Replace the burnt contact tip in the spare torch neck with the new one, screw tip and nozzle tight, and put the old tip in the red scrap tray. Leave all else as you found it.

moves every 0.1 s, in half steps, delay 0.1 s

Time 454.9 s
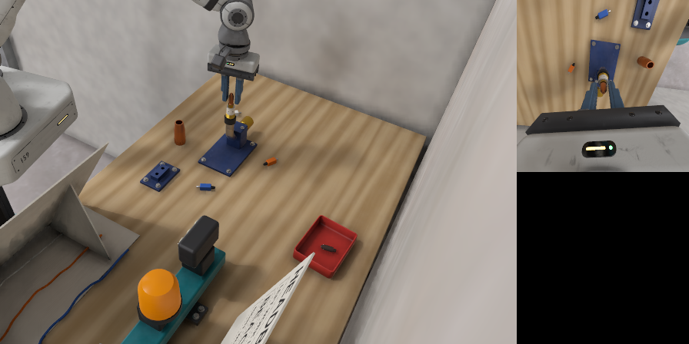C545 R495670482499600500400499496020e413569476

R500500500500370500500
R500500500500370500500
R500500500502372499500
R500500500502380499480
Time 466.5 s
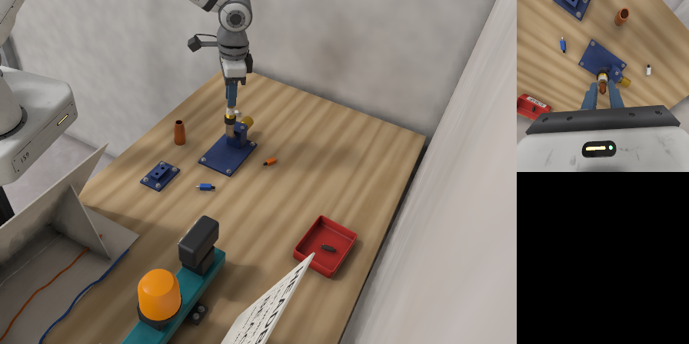C545 R495670483500600500452500588021e413569476

R501500502500370500500
R500500500500370500500
R500500500500372500500
R500500500500372500500
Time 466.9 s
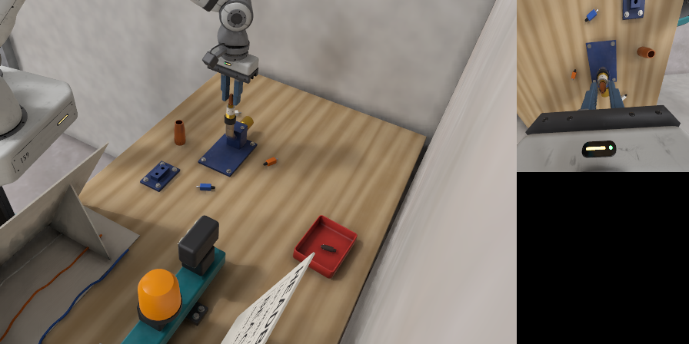C545 R495671483500600500404500528021e413569476

R500500500500370500500
R499500498500370500500
R499500498500372500500
R500500500500372500500
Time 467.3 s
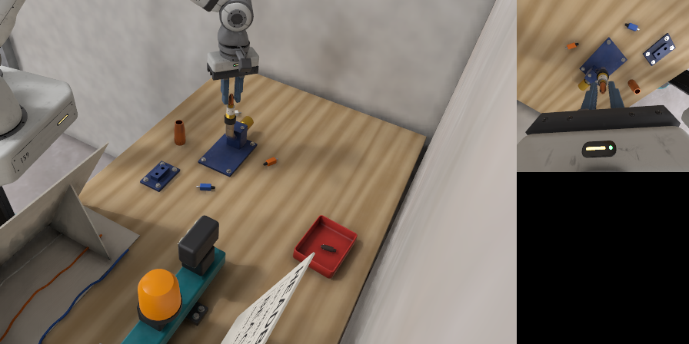C545 R495671482499600500424499434021e413570476

R500498500500378500480
R500498500500420500500
R500500500500466500500
hold
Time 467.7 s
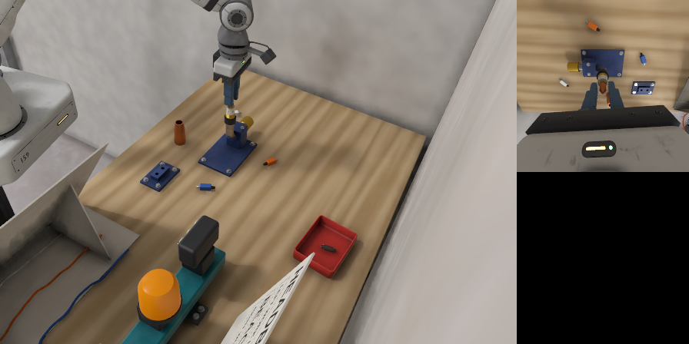C545 R495671482500600500462499407012e413570476

hold
hold
R500500500500508500500
R500500500500546500500
